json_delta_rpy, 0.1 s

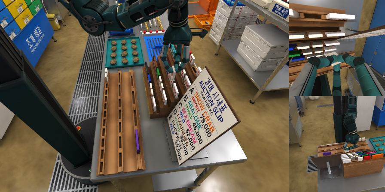R 431 -340 1047, -19 -31 -93, -76 -56 34, 3, tips 0 -7 150, 7 4 150, -13 8 152. Base. Camera 115 -682 1411, 31 58 -75, 87 -49 -3

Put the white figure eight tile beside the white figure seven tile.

{"arm": {"position": {"x": 21.4, "y": 2.3, "z": 4.3}, "rotation": {"roll": 0.5, "pitch": 0.1, "yaw": -0.2}, "grip": 0.04}}
